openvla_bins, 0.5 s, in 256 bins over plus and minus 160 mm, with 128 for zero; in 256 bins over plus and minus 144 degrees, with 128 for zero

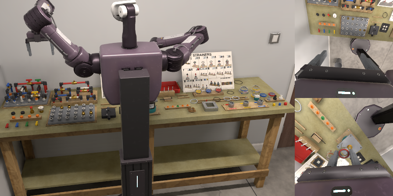R 45 -90 1943, 0 87 49, -47 43 -77, 37. L -588 -250 1614, 0 88 48, 99 -7 14, 110. Base. Camera 1064, 0 -87 -49

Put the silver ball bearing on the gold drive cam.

109 171 141 128 123 126 63 128 128 128 128 128 128 255 128 128 128
